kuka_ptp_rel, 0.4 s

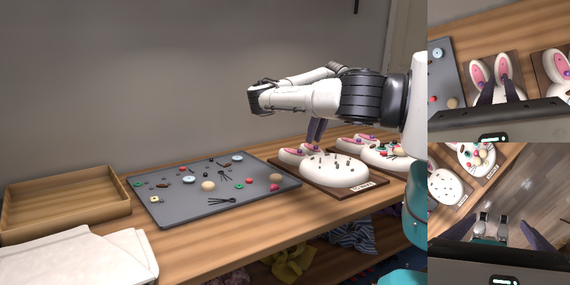R joints 110 14 -68 91 -68 115 -94, 371 -32 1091, 0 0 -100, 0 -100 0, 128. L joints 71 58 -65 96 -116 99 81, 523 402 854, 18 24 -96, 75 -66 -2, 25. Torso joints 279. Base. Camera -638 216 1238, 84 43 -33, 45 -89 -3

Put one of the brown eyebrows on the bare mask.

L: PTP_REL {A1 -1.72, A2 13.41, A3 1.78, A4 -1.77, A5 8.97, A6 -4.51, A7 -34.11}
